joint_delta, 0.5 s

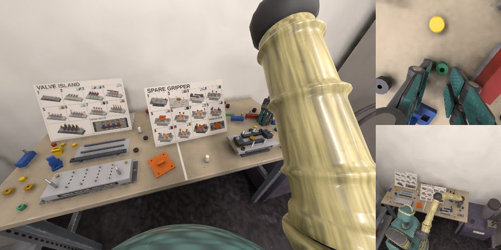R joints 131 -6 -37 91 38 -55 28, 779 -474 21, 0 0 -100, 97 26 0, 30. Torso joints 502. Base. Camera 136 0 502, 78 1 -63, 1 -100 0

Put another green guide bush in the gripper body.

R500500500499500499500470 B500500500
